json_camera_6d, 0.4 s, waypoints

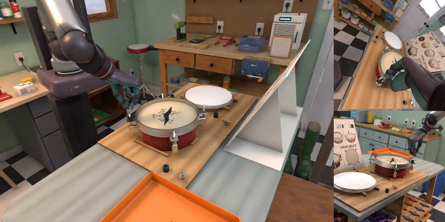R -127 -22 706, 5 87 50, 80 -33 50, 0, tips 14 39 124, 24 52 125, 6 53 125, -10 41 58, -21 39 53. Base. Camera 469, -5 -86 -50
{"arm": {"position": [-0.127, -0.022, 0.706], "rotation": [-0.600, -0.374, 0.707, 0.798, -0.332, 0.503], "gripper": 0.000, "thumb": [0.014, 0.039, 0.124], "index": [0.024, 0.052, 0.125], "middle": [0.006, 0.053, 0.125], "ring": [-0.010, 0.041, 0.058], "little": [-0.021, 0.039, 0.053]}, "base": [0.000, 0.000, 0.000]}

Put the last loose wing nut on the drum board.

{"arm": {"position": [-0.127, -0.026, 0.704], "rotation": [-0.601, -0.374, 0.706, 0.798, -0.332, 0.503], "gripper": 0.000, "thumb": [0.016, 0.049, 0.121], "index": [0.023, 0.047, 0.123], "middle": [0.005, 0.047, 0.123], "ring": [-0.011, 0.042, 0.056], "little": [-0.021, 0.041, 0.051]}, "base": [0.000, 0.000, 0.000]}
